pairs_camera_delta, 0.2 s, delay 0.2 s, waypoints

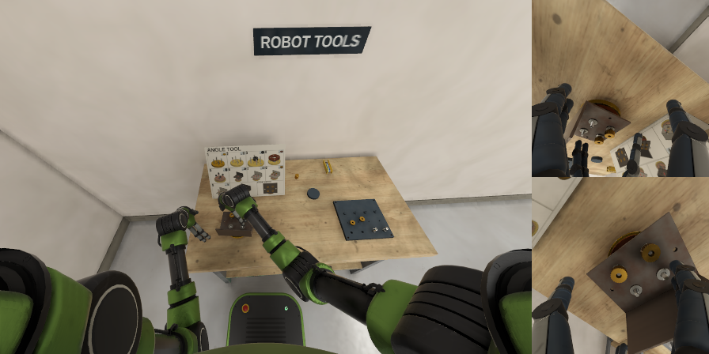R -167 180 873, 0 62 79, 83 44 -34, 126, tips 0 -75 145, 12 74 146, -12 79 145. L -305 223 829, 22 49 84, -50 -68 53, 126, tips 0 75 145, 12 -74 147, -12 -74 147. Base. Head 0 52. Camera 887, 0 -62 -79

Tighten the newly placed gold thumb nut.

R: position x=+41 y=+12 z=-14 rotation rx=-0.4 ry=-6.1 rz=-8.1 thumb thumb_x=+0 thumb_y=+0 thumb_z=+1 index index_x=+0 index_y=+0 index_z=+0 middle middle_x=+0 middle_y=-4 middle_z=+2 | L: position x=+1 y=+0 z=+0 rotation rx=-0.1 ry=+0.2 rz=-0.4 | base forward=+0 left=+0 turn_left=+0.0 | head pan=-0.9 tilt=-0.2
